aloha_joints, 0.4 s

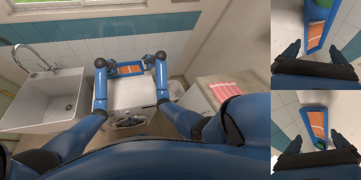R joints 5 30 98 20 -92 -94, 696 -193 1029, 58 30 -76, -79 0 -61, 94. L joints -11 31 97 10 -88 -81, 693 57 1027, 58 -29 -76, 80 1 60, 94. Torso joints 661. Base. Camera 99 -12 1574, 53 -9 -84, -17 -99 0
[-0.191, 0.540, 1.685, 0.179, -1.536, -1.412, 1.00, 0.089, 0.532, 1.705, 0.356, -1.606, -1.632, 1.00, 0.661, 0.000, 0.000, 0.000]

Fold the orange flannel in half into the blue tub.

done
